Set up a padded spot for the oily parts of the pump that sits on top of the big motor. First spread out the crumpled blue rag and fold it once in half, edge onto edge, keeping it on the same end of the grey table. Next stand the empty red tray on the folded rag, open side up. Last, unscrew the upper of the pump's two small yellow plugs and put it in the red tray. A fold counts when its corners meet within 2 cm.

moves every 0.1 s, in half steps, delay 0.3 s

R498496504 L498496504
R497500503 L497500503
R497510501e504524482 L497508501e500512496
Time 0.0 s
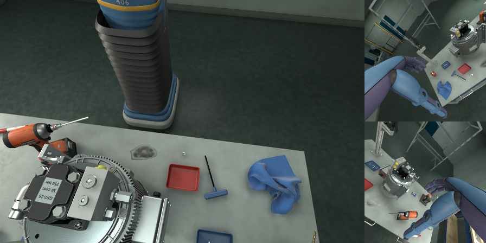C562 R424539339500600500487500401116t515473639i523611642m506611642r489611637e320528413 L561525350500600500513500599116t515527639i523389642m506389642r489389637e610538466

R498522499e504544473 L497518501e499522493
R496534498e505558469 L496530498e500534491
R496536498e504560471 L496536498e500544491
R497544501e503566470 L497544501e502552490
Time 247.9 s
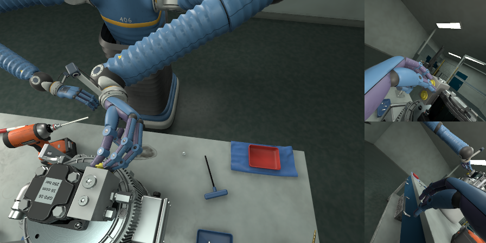C562 R400701374558579480574439474030t515519644i523564642m506564642r490565637e256631449 L469593274479501402406526521018t515475644i524442642m506442642r491465558e561563381

L502498496505500528500
L502498496507500538500
L502500496508500550500
L502500496511500562500t503490500i499506498m500505499
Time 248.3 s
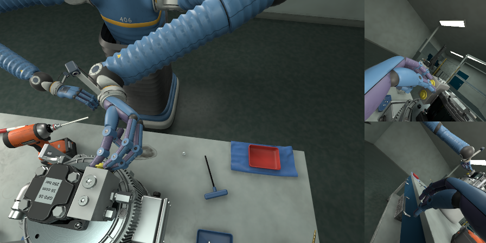C562 R400700374558579480574439474030t515519644i523564642m506564642r490565637e256631449 L469592274479501402404518521018t514475644i524442642m506442642r491464558e562564381

L500500496512500578500e520548485
L500500496515500593500
L500498496519502603500
L502498496518502609500e538570493
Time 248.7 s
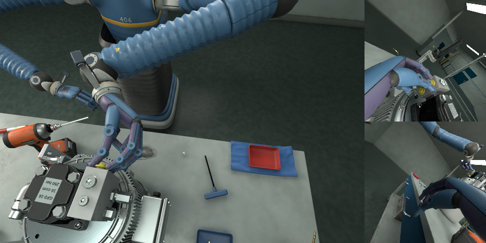C562 R401700374558579480574439474030t515519644i523564642m506564642r490565637e256631449 L469592273479499402405478521018t515475644i524442642m506442642r491464558e565571378

L500498496519502612500
L500498496519502612500
L500498496519502612500e547574508
L500498496519502612500
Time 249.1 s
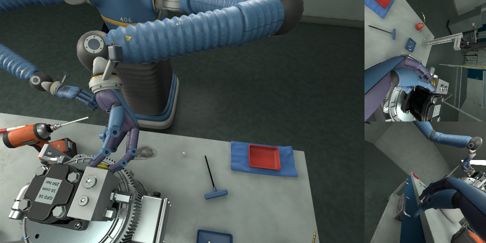C562 R401700374558579480574439474030t515519644i523564642m506564642r489565637e256631449 L469592274481495402446417514018t516475644i524442642m506442642r491464558e572583377

L500498496518502605500
L500498496516502593500t499489500m500503499e536570512
L500498496511502562500
L500498496503502528500
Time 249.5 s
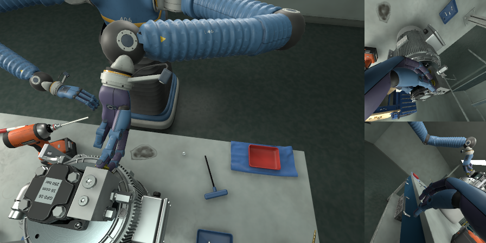C562 R401700374558579480574439474030t515519644i523564642m506564642r489565637e256631449 L469592273486495401524403501018t516476644i524442642m506442642r491464558e582598379

hold
hold
L498496495501502507500t503489500
L498496495503502517500
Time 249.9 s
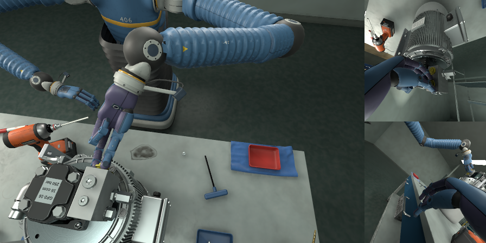C562 R401700373558579480574439474030t515519644i523564642m506564642r490565637e256631449 L470593273487496401557418496019t514476644i524443642m506442642r491464558e588608381

L499496493504500524500
L499496493505500531500
L499498493506500536500
L499498493506500536500
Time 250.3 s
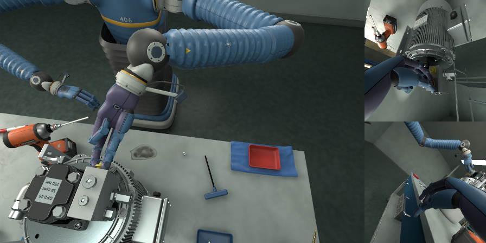C562 R401700374558579480574439474030t515519644i523564642m506564642r490565637e256631449 L469592273487496401563423494019t515476644i524443642m506442642r491464558e589609382

L499498493505500533500e507522503
L499498493505502528500
L499496493502502519500
hold
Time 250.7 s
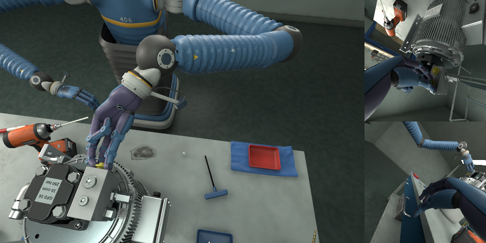C562 R401700374558579480574439474030t515519644i523564642m506564642r490565637e256631449 L469592273488498401580441492019t515476644i524443642m506442642r491464558e591615383

hold
L498498495t501490500i499504499
L499498497
L500498500t501491500m500502499
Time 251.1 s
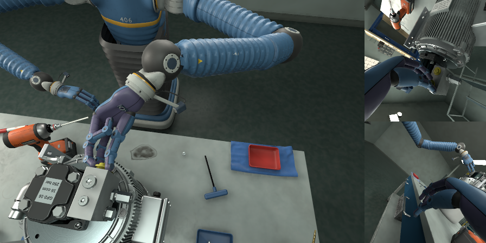C562 R401700373558579480574439474030t515519644i523564642m506564642r490565637e256631449 L469592273488498401586450490019t515476644i524443642m506442642r491464558e592617384

L500498500t501492500i499504499
L500498500t500493500i499503499m500502500
L499498502r500500501
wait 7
L501496503
hold
hold
hold
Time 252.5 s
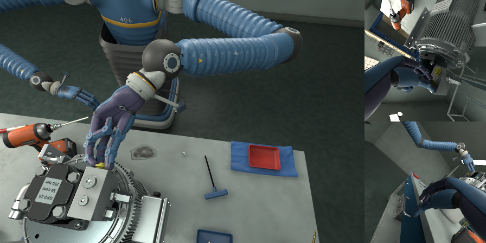C562 R401700373558579480574439474030t515519644i523564642m506564642r490565637e256631449 L470592274487498401586450490019t515476644i524442642m506442642r491464559e593617384

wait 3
L498498499
L498498495
L498498495500500504500
L499496493501500507500
L499496493503500512500
L500496491503500517500
L498496490502500519500
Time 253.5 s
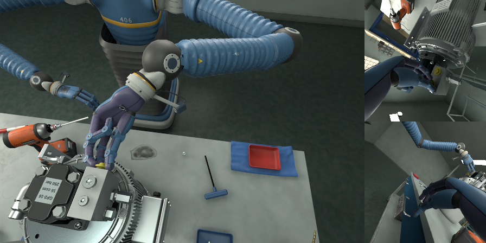C562 R401700374558579480574439474030t515519644i523564642m506564642r489565637e256631449 L469592273488498401587451490019t515476644i524442642m506442642r491464559e593617384

L498496490502500519500
hold
Lt502493500i499502500m500502499
hold
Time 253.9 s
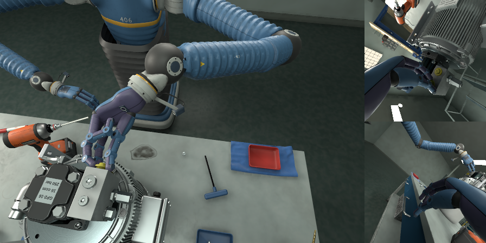C562 R401700374558579480574439474030t515519644i523564642m506564642r490565637e256631449 L469592273488498401591461489019t514477644i524443642m506442642r491464559e593620384

hold
L498496490500500513500t502491500
L498496490504500526500m500503499
L498496490506500536500t500491500i499504499r500500499
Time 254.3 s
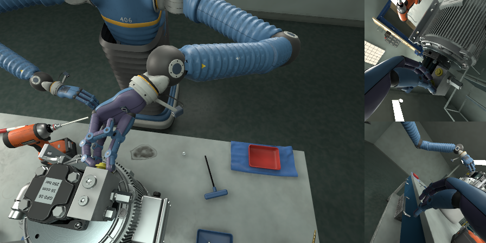C562 R401700374558579480574439474030t515519644i523564642m506564642r490565637e256631449 L469593273488499401593465489020t515477644i524443642m506442642r491464559e593621385

L498496490506500545500
L499496488507500552500
L498496490508500554500
L498496490509498557500
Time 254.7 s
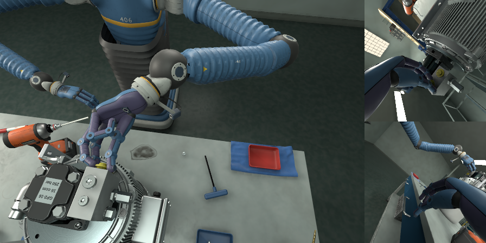C562 R401700374558579480574439474030t515519644i523564642m506564642r490565637e256631449 L469593273488500401597480488019t515477644i524443642m506442642r491464559e594626385

L498496490508498559500e465606484
L499496488507500561500e460604486
L500496491507500561500e450614488
L500496491507500561500e422638482
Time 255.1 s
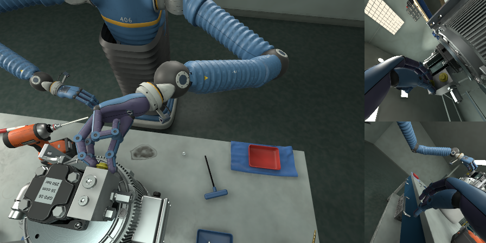C562 R401700374558579480574439474030t515519644i523564642m506564642r490565637e256631449 L469593273488502401598519489020t513478644i524444641m506442641r491464558e591642384

L498496490507498561500e393658479
L498498490509498561500e365668482
L501498489509498561500e340664488
L502500490508498563500e340642495
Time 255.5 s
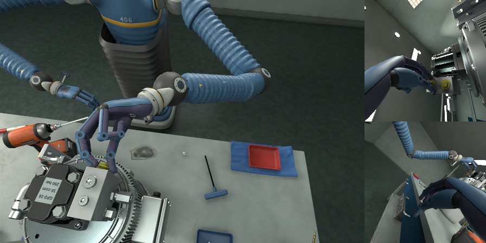C562 R401700373558579480574439474030t515519644i523564642m506564642r490565637e256631449 L469592273487504401580559491020t513479644i524444641m506443641r491464558e582665381

L502500490508498563500e351612500
L501500489509498561500e340596503
L502500490508498559500e316590508
L502500490508496554500e312574511
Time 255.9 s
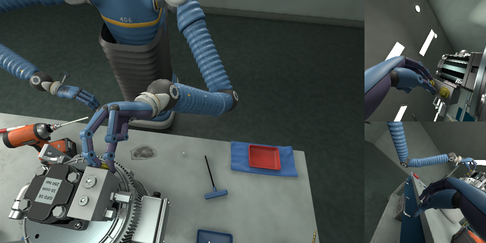C562 R401700373558579480574439474030t515519644i523564642m506564642r489565637e256631449 L469592273485505401547588497020t512478644i524445641m506443641r491464558e555696379

L502500490510496551500e341550511
L502500490508498545500e379528510
L502502490507498538500e408518508
L502502490505498528500e431510506
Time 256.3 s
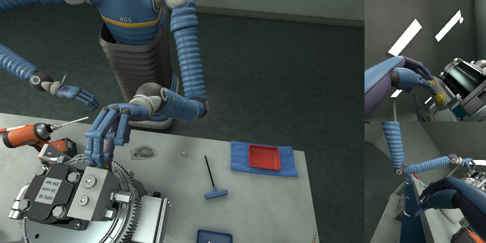C562 R400701374558579480574439474030t515519644i523564642m506564642r490565637e256631449 L469592273483505402508600504020t512478644i524444641m506442641r491464558e522713381

L502502490504498520500e452506504
L502500490501498512500e471502502
Le484500501
hold
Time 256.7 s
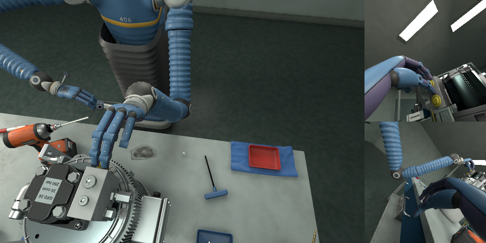C562 R400700374558579480574439474030t515519644i523564642m506564642r490565637e256631449 L469592273482505402483598508019t512477644i524444641m506442642r491464558e504718382

L502500490502500501500
hold
hold
L502500492
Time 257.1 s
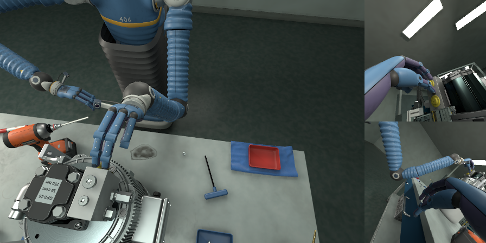C562 R400700374558579480574439474030t515519644i523564642m506564642r490565637e256631449 L469592273483504402476597508020t512477644i524444641m506441642r491464558e501718383

L503500495e511498496
L502500496t503491500m500505498e521498497
L503500497e523496497
L503498499e523496497
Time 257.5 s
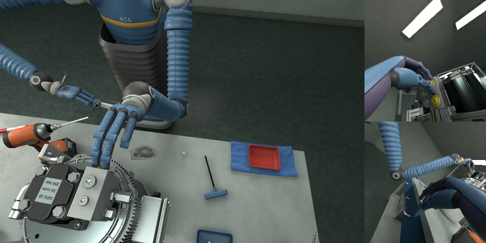C562 R400700374558579480574439474030t515519644i523564642m506564642r490565637e256631449 L469592273482505402476597509019t512477644i524444641m506441642r491464558e502718383

L502498501e523496497
L502498501i498506498e523496497
Le521496498
L504498502
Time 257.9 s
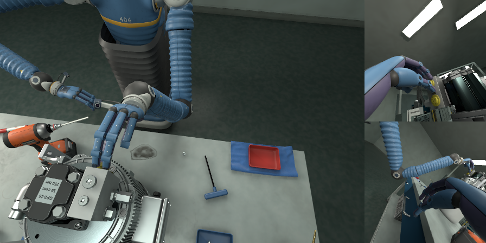C562 R400701373558579480574439474030t515519644i523564642m506564642r490565637e256631449 L469593273482505402476597509019t514476644i524443642m506441642r491464558e507717382

hold
L502498501t500493500i499505498
hold
hold
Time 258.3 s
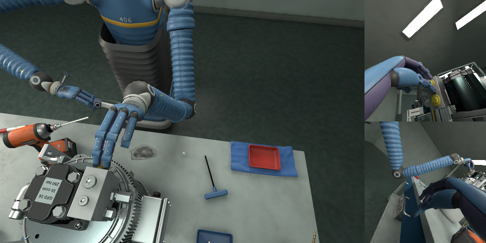C562 R400701373558579480574439474030t515519644i523564642m506564642r489565637e256631449 L469593274483505402476597509019t514476644i524442642m506441642r491464558e512716381

L502498496e508498497
L501498494e515494496
L502498492499500502500e513494495
L501498489502500505500e506494496
L501500489502500514500t499492500i499504499m500504499e491496496
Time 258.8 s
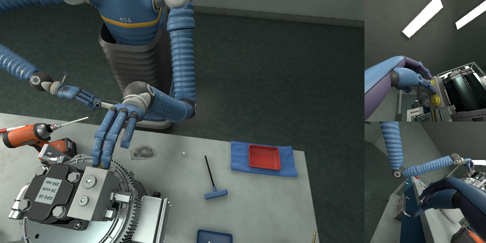C562 R400701374558579480574439474030t515519644i523564642m506564642r489565637e256631449 L469593273482505402476597509019t514476644i524442642m506441642r491464558e513716381

L502500490504500524500e475500497
L502502490506500536500e462500496
L502500490509500544500e457496493
L501502489510500551500t503491501e454494490
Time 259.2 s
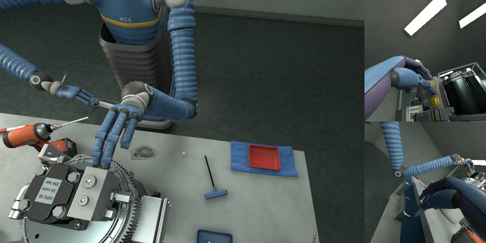C562 R401700374558579480574438474030t515519644i523564642m506564642r490565637e256631449 L469592273482504402471595510020t513478644i524444641m506442641r491464558e515714381

L501502489510500555500e453490487
L501502489511498558500e458484485
L501502489511498558500e466478482
L501502489512500556500e474474479
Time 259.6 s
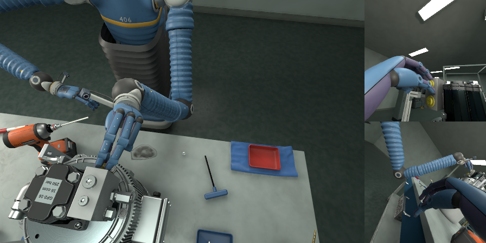C562 R400700374558579480574439474030t515519644i523564642m506564642r490565637e256631449 L469592273480503402440579515020t511477644i524444641m506442641r491464558e507714379

L500502491511500553500e484472477
L500500491511500549500e496468474
L501502489509500544500e505468474
L501502489507500536500e508470477
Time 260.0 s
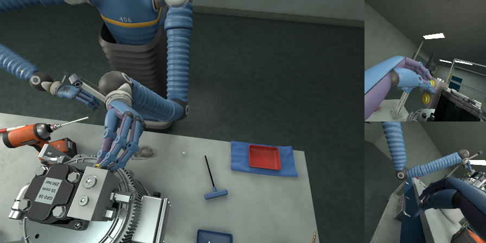C562 R400701374558579480574439474030t515519644i523564642m506564642r490565637e256631449 L469592273479502402414548519020t512477645i524443641m507442641r491464558e501710376

L498500490508500530500e508472482
L498500490506500525500e505476485
L498502490503500517500e502484490
L498502490503500508500e501492494
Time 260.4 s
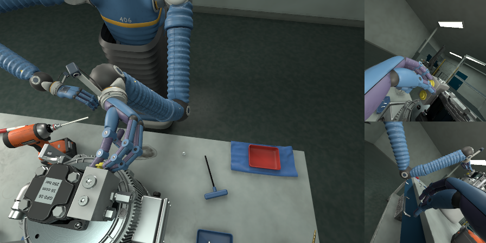C562 R400700374558579480574439474030t515519644i523564642m506564642r490565637e256631449 L469592273479500402404520521020t512477645i524443641m507442641r491464558e502705371

L498500490503500503500
hold
hold
L499502493e510496498
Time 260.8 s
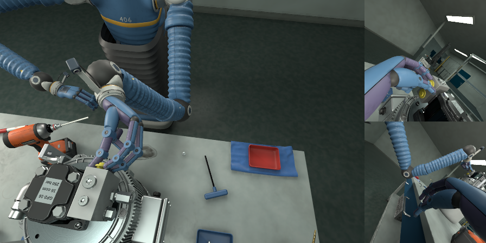C562 R400700374558579480574439474030t515519644i523564642m506564642r490565637e256631449 L469592273479500402403510521020t512477645i524443641m507441642r491464558e504701369

L500502496t504491500e524492496
L501500498e529490494
L502500501e527490495
L501498503e528490495
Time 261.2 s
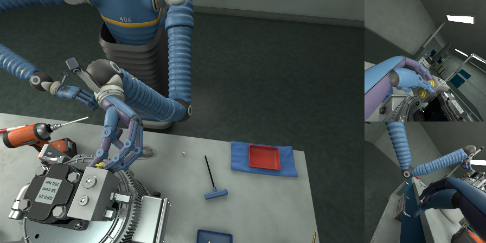C562 R400700374558579480574438474030t515519644i523564642m506564642r490565637e256631449 L469592273479500402403509521020t512477645i524443641m507441642r491464558e505701369

L502498505t500492500m499505498e526490496
Lt499492500i499507498e516494499
Lm500505498
hold
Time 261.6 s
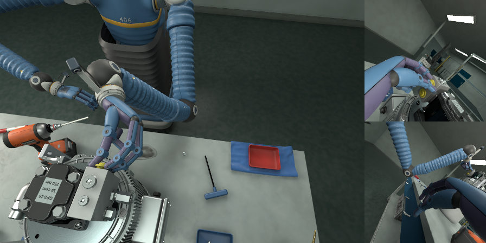C562 R400701373558579480574439474030t515519644i523564642m506564642r489565637e256631449 L469593273479500402403509521020t515476644i524442642m506441642r491464558e511699368

Lt499493500
hold
hold
L502498505
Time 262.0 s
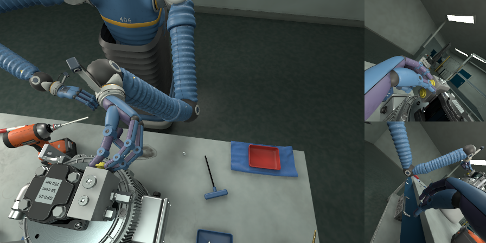C562 R400701373558579480574439474030t515519644i523564642m506564642r489565637e256631449 L469593274479501402403509521019t514476644i525442642m506442642r491464558e513697367

hold
L502498505
hold
hold
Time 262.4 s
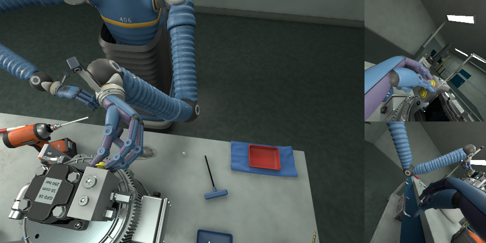C562 R400701373558579480574439474030t515519644i523564642m506564642r489565637e256631449 L469593274479501402403509521019t514476644i524443642m506442642r491464558e513698367

hold
L501498498i499505498
L501498494
L502496492
L502496492
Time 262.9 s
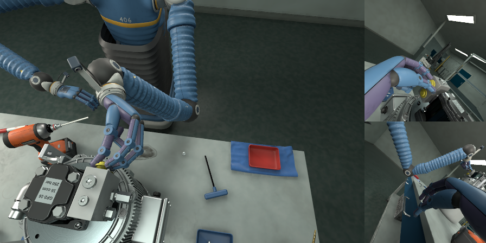C562 R400700373558579480574439474030t515519644i523564642m506564642r489565637e256631449 L469592274479501402403509521018t513476644i524443642m506442642r491464558e513698368

Lt500494500m500503499r500500501
Lr500501501
Li499504499
Lr500501501
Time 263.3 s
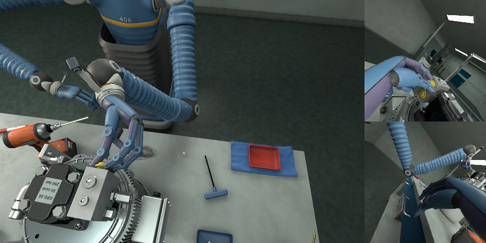C562 R400700374558579480574438474030t515519644i523564642m506564642r490565637e256631449 L469592273479501402403509521018t512477644i524444641m506443641r491464558e513697367

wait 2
L501498494501500512500e486498498
L501498494504500524500e486490492
L501498494506500534500e498476486
L503498495506498536500e508470482
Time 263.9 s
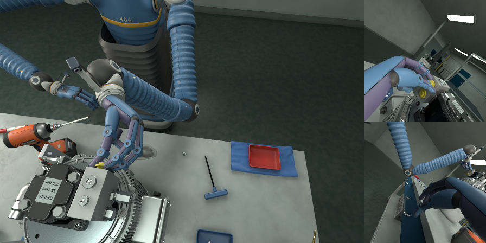C562 R400700374558579480574439474030t515519644i523564642m506564642r490565637e256631449 L469592273479501402403508521019t512477644i524444641m506443641r491466560e513697367

L503498499504498524500e508480488
L504498502502500510500t503493500m500503499r500500501
L503496508
L505496513
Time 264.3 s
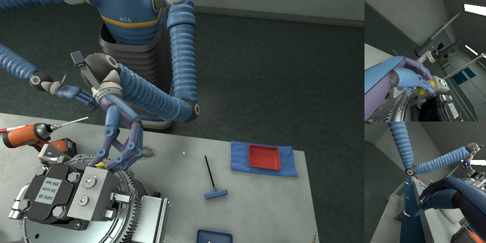C562 R400700373558579480574439474030t515519644i523564642m506564642r490565637e256631449 L469592273479499402403485521019t511477644i524444641m506442641r491466560e513693365

L505492513
L505490509t500496501
L503486503t500495500i499505499m500503500
L503484499t500495500
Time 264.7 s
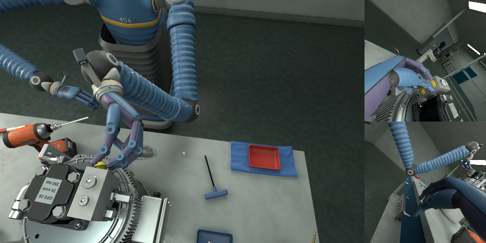C562 R400701373558579480574439474030t515519644i523564642m506564642r490565637e256631449 L469592275479499402404483521015t513474644i524445641m506444641r491466561e513693365

L502488496
L500494491
L500498491
L502498492t502494500i499501499
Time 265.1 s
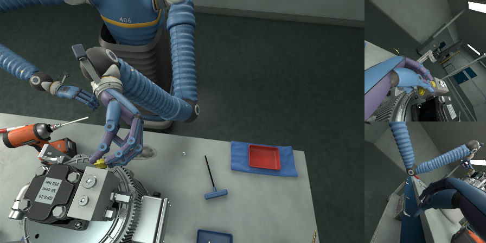C562 R401700374558579480574439474030t515519644i523564642m506564642r490565637e256631449 L470590275479499402404483521015t512475644i524447641m506444642r491466561e512692364

Le504498500
Lt501494500m500505498
hold
hold
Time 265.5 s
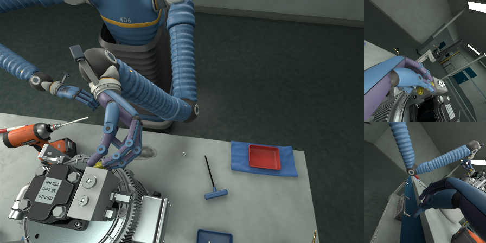C562 R400701374558579480574438474030t515519644i523564642m506564642r490565637e256631449 L469590274479499402404483521014t513475644i523448641m506443642r491466561e512691364

L506498520t501495500i500500501m499503498
L512498545r500500501
L523502561504498495500t500496500e522512510
L533510562509496489500t500497500i501500500m500503499r500501502e538506509
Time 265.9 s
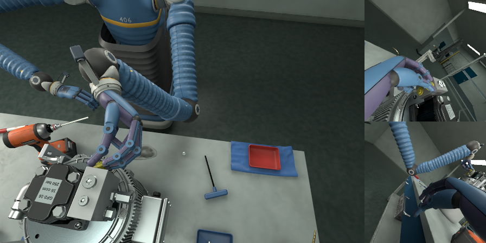C562 R400701373558579480574439474030t515519644i523564642m506564642r490565637e256631449 L469590274479499402404483521014t513474644i523448640m507443642r491466561e513691363

L545516550516492479500r500501502
L551524537521490472500
L555526530522490471500t500498500r500500501e553500509
L555528530522490471500e526518516
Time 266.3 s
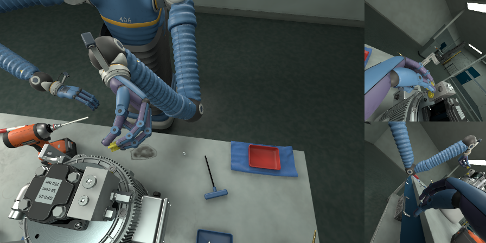C562 R400700373558579480574438474030t515519644i523564642m506564642r489565637e256631449 L473592285480503402403486519014t514474644i523447642m506443642r491466562e517693365

L555528530522490471500r500501501e498532519
L553528529522490471500e486538520
L554530527522488471500e486540522
L554530527522488471500e485540524
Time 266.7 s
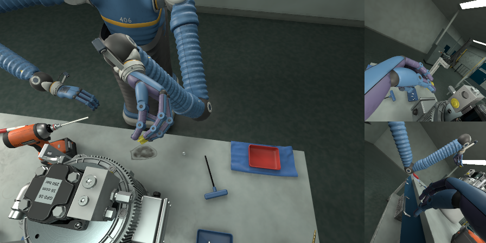C562 R401700373558579480574439474030t515519644i523564642m506564642r490565637e256631449 L486600292491524403401507511014t514474644i524447641m506442642r491467563e527693367

L555530525522490471500e486540526
L556534521522490471500e485544528
L559536520523492473500e482548534
L563542520524496476500e476552537
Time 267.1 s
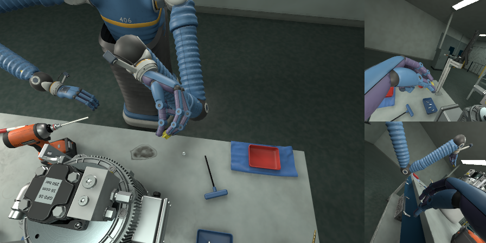C562 R400700373558579480574439474030t515519644i523564642m506564642r490565637e256631449 L498607298505540409404527507014t514474644i524447641m506442642r491468564e524701371

L577548520527504484500r500500501e472556542
L586558518530512492500e489552543
L591558513531516495500e491544540
L592562509531516495500e509536537
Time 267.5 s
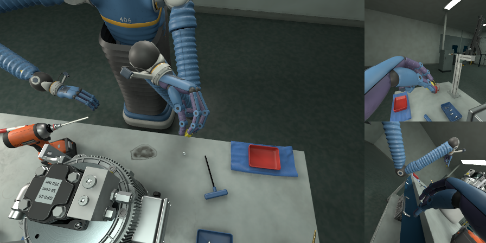C562 R400700373558579480574438474030t515519644i523564642m506564642r490565637e256631449 L511617303517554417410543510014t514474644i524447641m506442642r491468564e521710378

L591564509531514495500e537528535
L591562509531514495500e558520536
L591562509530516496500e563516536
L591562509530516496500
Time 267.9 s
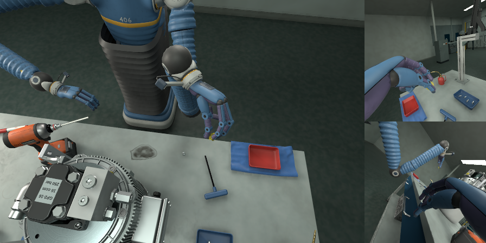C562 R400701374558579480574439474030t515519644i523564642m506564642r489565637e256631449 L530631306510571430415542530014t514474644i524447641m506442642r491468565e519720386

L591564509531514495500
L590562506531514495500
L590564506531516495500
L590564506530516496500
